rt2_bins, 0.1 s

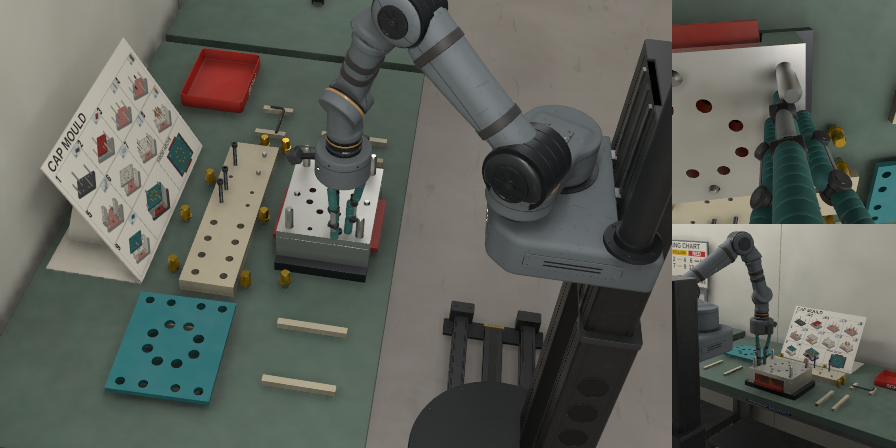R 415 -8 101, 0 0 -100, -63 77 0, 19. Base. Camera 275 1214 1304, 9 -71 -70, -99 -16 4

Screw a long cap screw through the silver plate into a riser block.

0 128 128 128 128 128 168 217 128 128 128
